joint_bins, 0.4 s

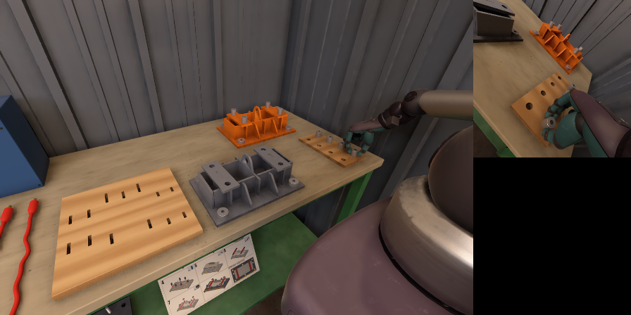R joints 98 89 73 76 -54 47 -54, 426 -434 13, 0 0 -100, 96 26 0, 17, tips 15 26 125, 24 58 126, 7 58 126, -10 40 66, -21 39 60. Torso joints 770. Base. Camera 60 273 434, 71 -42 -56, -50 -87 1

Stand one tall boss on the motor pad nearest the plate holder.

128 127 128 129 128 128 128 0 129 137 126 127 122 126 127 127 126 128 128 126 129 128 125 128 128 128 128
